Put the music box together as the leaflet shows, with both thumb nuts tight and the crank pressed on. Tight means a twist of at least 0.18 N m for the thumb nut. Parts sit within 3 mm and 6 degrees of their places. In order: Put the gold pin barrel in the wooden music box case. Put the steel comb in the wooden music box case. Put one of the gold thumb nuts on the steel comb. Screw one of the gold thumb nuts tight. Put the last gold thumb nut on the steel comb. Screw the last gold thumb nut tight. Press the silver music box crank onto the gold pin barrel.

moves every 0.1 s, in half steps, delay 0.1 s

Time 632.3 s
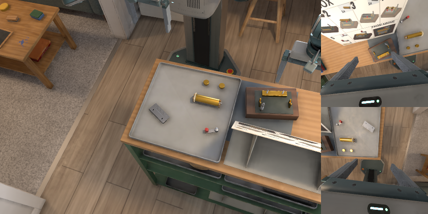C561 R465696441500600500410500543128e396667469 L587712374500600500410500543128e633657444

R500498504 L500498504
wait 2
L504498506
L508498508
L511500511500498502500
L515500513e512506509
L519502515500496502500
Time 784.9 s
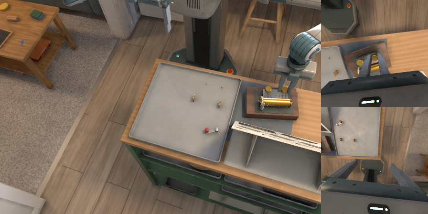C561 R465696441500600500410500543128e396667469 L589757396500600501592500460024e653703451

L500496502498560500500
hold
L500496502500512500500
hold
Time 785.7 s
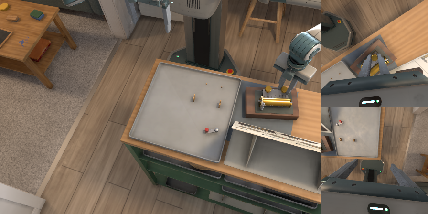C561 R465696441500600500410500543128e396667469 L589757396500600500573500432025e653702451

hold
L498498504
L498498504500488500500
L498498504500468500500
L498498502500438500500
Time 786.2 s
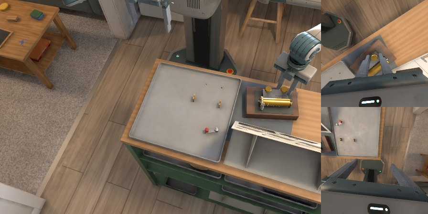C561 R465696441500600500410500543128e396667469 L589756396500600501574500432034e653702451

L500498502500406500500
L500498502500382500500
L500498504498368500500
L500498504498364500500
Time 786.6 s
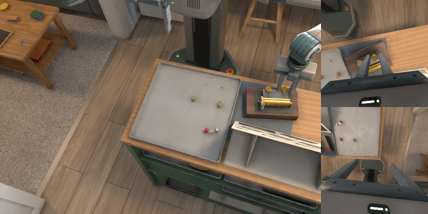C561 R465696441500600500410500543128e396667469 L589756396500600501595501470034e653702451

L500498504500362500500
L500498502500362500500
L498496502500360500500
L498496502500360500500
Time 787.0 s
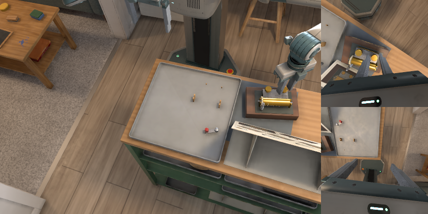C561 R465696441500600500410500543128e396667469 L589757396499600500594501534034e653701451

L498496504500360500500
L500498504500362500500
L500498504500362500500
L500498502500362500500
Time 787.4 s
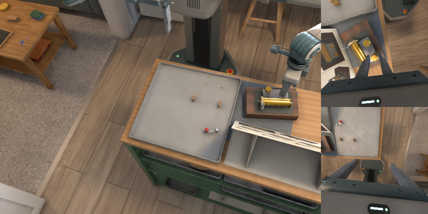C561 R465696441500600500410500543128e396667469 L589756396500600500535500594034e653701451

L500498502500360500500
L500498502500360500500
L500498502500360500500
L498498502500362500500e496512492
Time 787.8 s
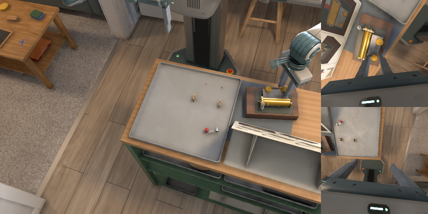C561 R465696441500600500410500543128e396667469 L590756396500600499460500592034e653700452

L498498504500362500500
L498498502500362500500
L500498504500362500500
L500498502500362500500
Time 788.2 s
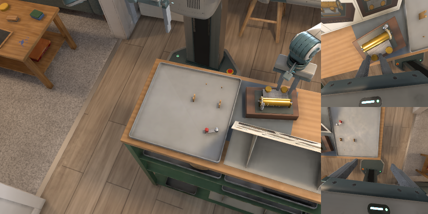C561 R465696441500600500410500543128e396668469 L589757396500600499412500547034e653701451

L500496504500360500500
L500496502500360500500
L500496502500360500500
L500498502500362500500
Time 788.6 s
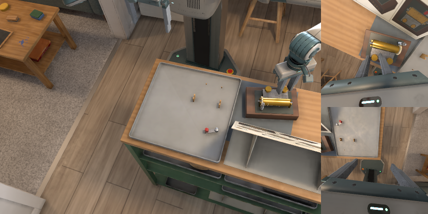C561 R465696441500600500410500543128e396668469 L589756396501600500407501464034e653701451

L498498504500362500500
L498498504500362500500
L498496502498360500500e500506498
L500498502498372500500
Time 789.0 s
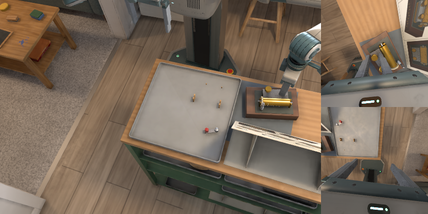C561 R465696441500600500410500543128e396668469 L589756396500600501458501409034e653701451

L500498502498392500500
L500498504500424500500
L498498504500456500500
hold
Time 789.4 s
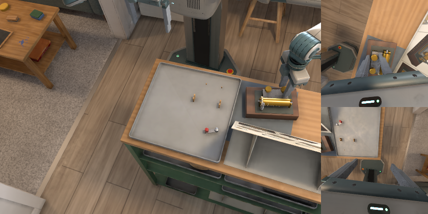C561 R465696441500600500410500543128e396668469 L589756396500600500519500402034e653700451

hold
hold
hold
L500496502500500500495
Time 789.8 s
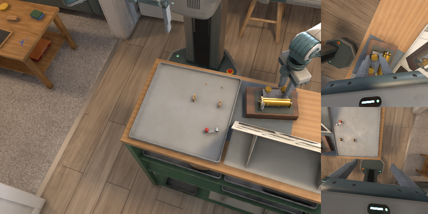C561 R465696441500600500410500543128e396668469 L589757396500600500527500404034e653701451

hold
L500498502500500500495
hold
L500498502500500500495
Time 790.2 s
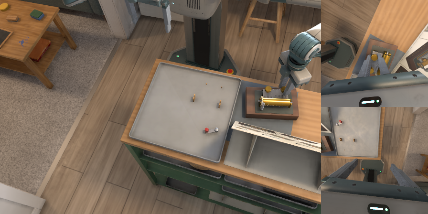C561 R465696441500600500410500543128e396668469 L589756396500600501527501404024e653701451

hold
L500498502500504500500
L500498502500522500500
L500498502500546500500
L500498502500580500500
L500498502500606500500
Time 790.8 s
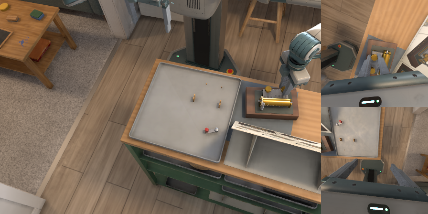C561 R465696441500600500410500543128e396668469 L589756396500600501513501401024e653701451

L500498502500626500500
L500498502500634500500
L500498502500638500500
L500498502500638500500
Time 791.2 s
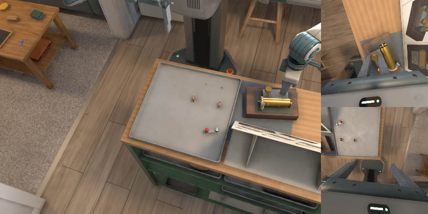C561 R465696441500600500410500543128e396668469 L589756396501600500457501410024e653701451

L500498502500638500500
L500498502500638500500
L500498502500640500500
L500498502500640500500
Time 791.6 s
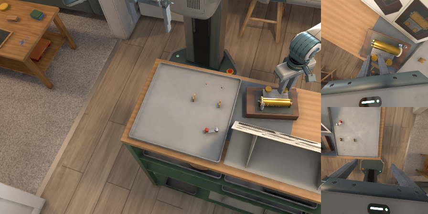C561 R465696441500600500410500543128e396668469 L589756396501600500407501464024e653701451

L500498502500640500500
L500498502500638500500
L500498502500638500500
L500498502500638500500
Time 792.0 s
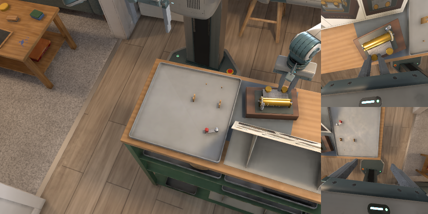C561 R465696441500600500410500543128e396668469 L589756396500600500412500548024e653701451

L500498502500640500500
L498498502500640500500
L500498502500640500500
L500498502500640500500
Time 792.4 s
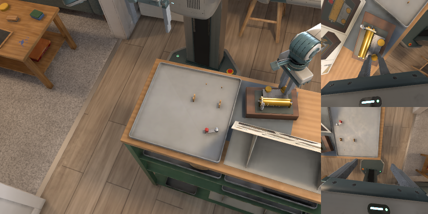C561 R465696441500600500410500543128e396668469 L589756396500600500470500595024e653701451

L500498504500638500500
L500498504500638500500
L500498504500638500500
L498498504500640500500
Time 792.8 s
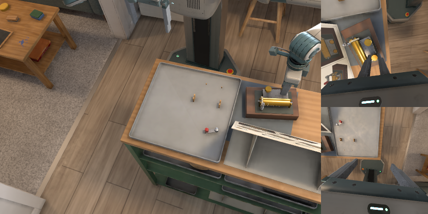C561 R465696441500600500410500543128e396668469 L589757396500600500544500590024e653701451

L498496504500640500500
L498496504500640500500
L500496504500640500500
L500496504500638500500
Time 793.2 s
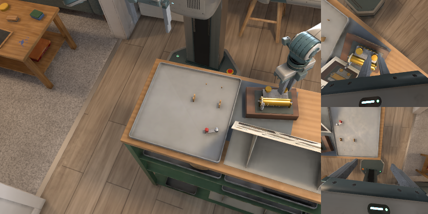C561 R466696440500600500410500543128e396668469 L589757396500600500594500534024e653701451

L500496504500638500500
L500498504500636500500
L500496504500618500500
L500496504500594500500
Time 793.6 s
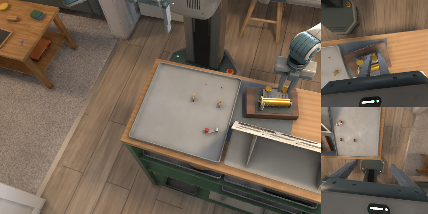C561 R465696441500600500410500544128e396668469 L589757396500600500592500460024e653701452

L500496504500560500500
hold
hold
hold
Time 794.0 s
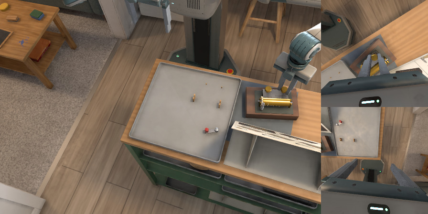C561 R465696441500600500410500543128e396668469 L589757396500600500574500432024e653701452

hold
hold
L500496504500500500514
L500496504500500500510
hold
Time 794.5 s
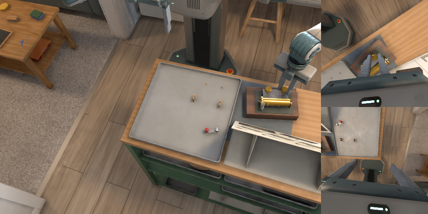C561 R465696441500600500410500543128e396668469 L589757396500600500573500431026e653701452

L500498502
L500498500500488500500
L500498502500466500500
L500498502500436500500e496516492
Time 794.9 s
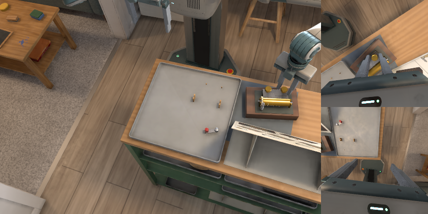C561 R465696441500600500410500543128e396668469 L589756396500600500573500432034e653701452

L500498502500404500500
L498498502500382500500
L500498502500370500500
L500496504500364500500
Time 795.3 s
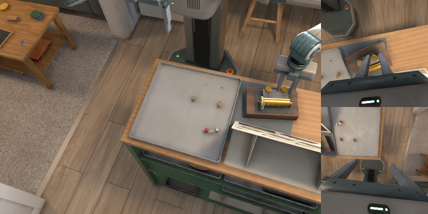C561 R465696441500600500410500543128e396668469 L589756396499600500595501470034e653702451

L500496504500362500500
L498496504500360500500
L498498502500360500500
L498498502500362500500
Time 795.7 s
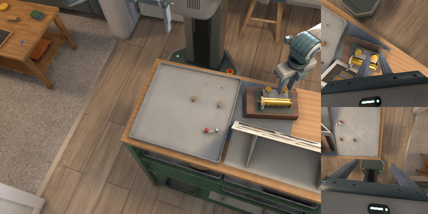C561 R465696441500600500410500543128e396668469 L589756396499600500590501543034e653701452

L500500502500362500500
L500498504500362500500
L500498504500360500500
L500498504500360500500
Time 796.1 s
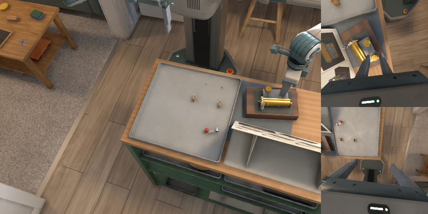C561 R465696441500600500410500543128e396668469 L589757396500600499535501594034e653701452

L500498502500360500500
L500496502500362500500
L500496502500362500500
L498498502500362500500e498512492
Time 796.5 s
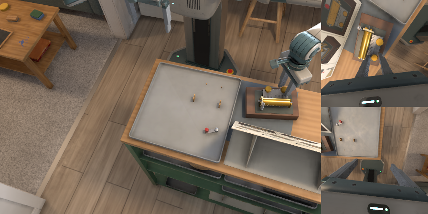C561 R465696441500600500410500543128e396668469 L589756396500600499460501592034e653700452

L498498502500362500500
L498498502500362500500
L500498504500360500500
L500498504500360500500
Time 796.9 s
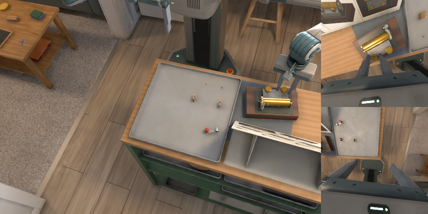C561 R465696441500600500410500543128e396668469 L589756396500600500408501539034e653701451

L500498504500360500500
L500498504500362500500
L500498502500362500500
L500496502500362500500
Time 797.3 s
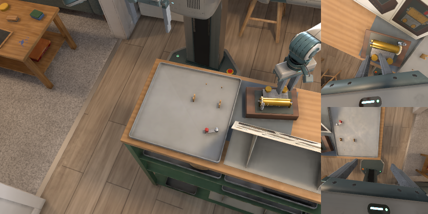C561 R465696441500600500410500543128e396668469 L589757396501600500407501464034e653701451

L498496502500360500500
L498496504500360500500e500506498
L498498504498360500500
L500498502498372500500
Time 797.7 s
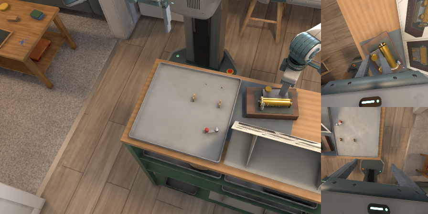C561 R465696441500600500410500544128e396668469 L589756396500600501458501409034e653701451

L500498502498394500500
L500498502500424500500
L500498502500456500500
hold
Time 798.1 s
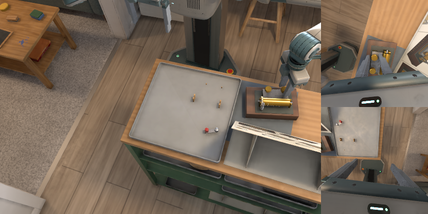C561 R465696441500600500410500543128e396668469 L589756396500600500519500402034e653700451

hold
hold
hold
L500498504500500500493
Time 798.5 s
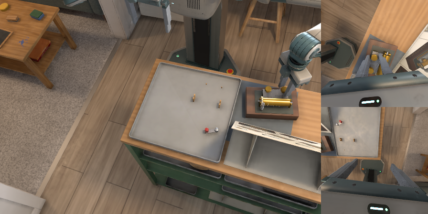C561 R465696441500600500410500543128e396668469 L589756396500600501528501404034e653700451

hold
L498498504500500500493
hold
L498496502498500500493
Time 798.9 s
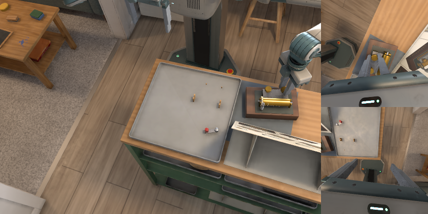C561 R465696441500600500410500543128e396668469 L589757396500600501528501404024e653700451

hold
L498496502498504500500
L500496502500520500500
L500496502500540500500
L500498504500570500500
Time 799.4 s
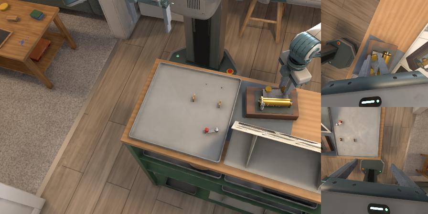C561 R466696441500600500410500543128e396668469 L589757396500600500525500403024e653700451

L500498504500596500500
L500498504500612500500
L500498504500620500500
L498498504500622500500
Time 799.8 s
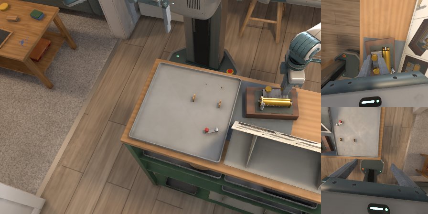C561 R465696441500600500410500544128e396668469 L589757396501600500480500402024e653700451

L498498502500622500500
L498498504500624500500
L498498504500620500500
L498498504500604500500
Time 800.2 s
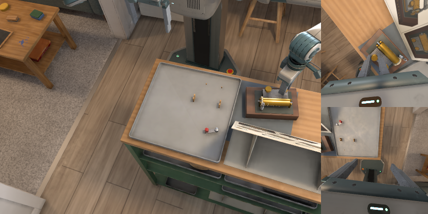C561 R465696441500600500410500543128e396668469 L589757396501600500423500436024e653700451

L500498504500584500500
L500498504500554500500
hold
hold
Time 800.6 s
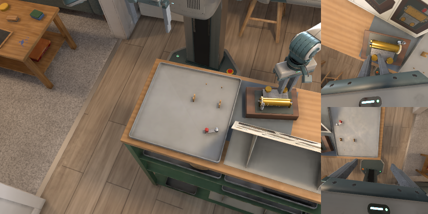C561 R465696441500600500410500543128e396668469 L589757396500600500402500481024e653700452

hold
hold
hold
L500498504502510500500
L500498504502522500500
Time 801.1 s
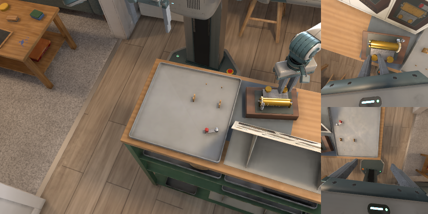C561 R465696441500600500410500544128e396668469 L589757396500600500401500485024e653700452

L500498504500538500500
L500498504500552500500
L500498504500560500500
L500498504500564500500
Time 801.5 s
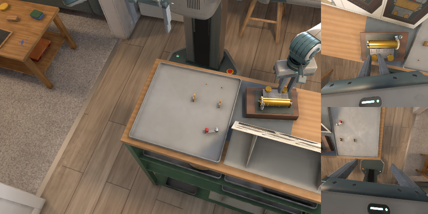C561 R465696441500600500410500543128e396668469 L589757396500600500400500502024e653700452

L500498504500566500500
L500498504500566500500
L500498504500568500500
L500498504500566500500
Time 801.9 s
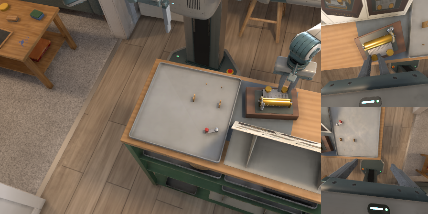C561 R465696441500600500410500543128e396668469 L589757396500600500407500537024e653700452

L500498502500556500500
L500496502500544500500
L500496502500528500500
hold
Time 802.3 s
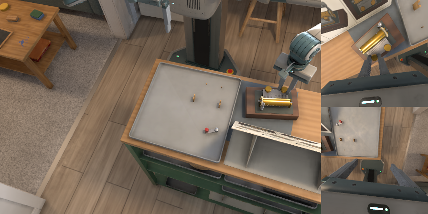C561 R465696441500600500410500543128e396668469 L589757396500600500424500564024e653700451

hold
hold
hold
L500496502500508500490
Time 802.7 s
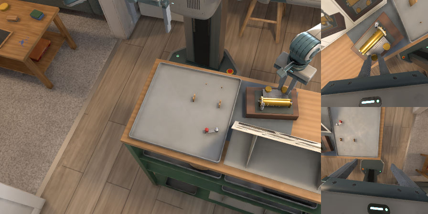C561 R465696441500600500410500543128e396668469 L589757396500600500428500569024e653701451

L500496502500514500500
L500498502500524500500
L500498504500530500500
L500498504500530500500
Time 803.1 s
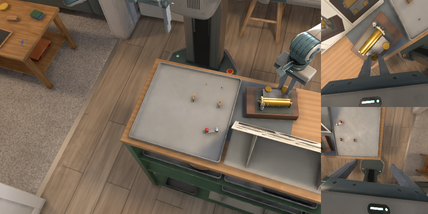C561 R465696441500600500410500543128e396668469 L589757396500600500434500575023e653701451

L500498504500526500500
L500498504500518500500
hold
hold
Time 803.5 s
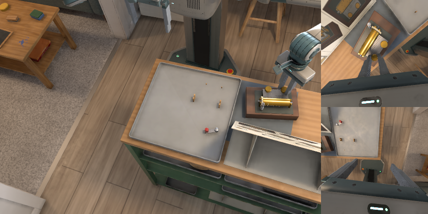C561 R465696441500600500410500543128e396668469 L589757396500600500444500583023e653701451

hold
hold
L500498502500508500500
L500498504500516500500
L500498502500528500500
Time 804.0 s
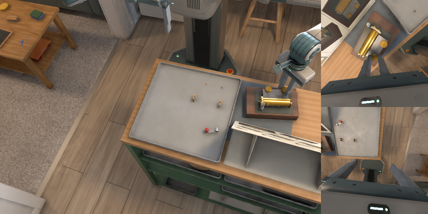C561 R465696441500600500410500543128e396668469 L589757396500600500445500583023e653701451

L500496502500538500500
L500496502500546500500
L500496502500546500500
L500496502500542500500
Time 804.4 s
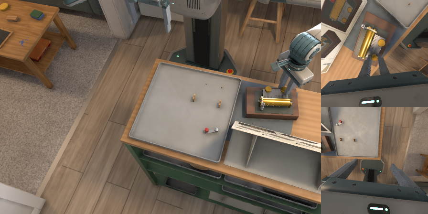C561 R465696441500600500410500543128e396668469 L589757396500600500461500592023e653701451

L500496504498534500500
hold
hold
hold
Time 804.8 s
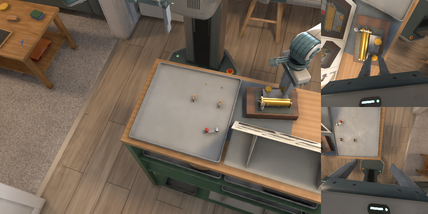C561 R465696441500600500410500543128e396668469 L589757396500600500480500598023e653701451

L500496502500502500500
hold
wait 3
L500498504500508500500
L500498504500516500500
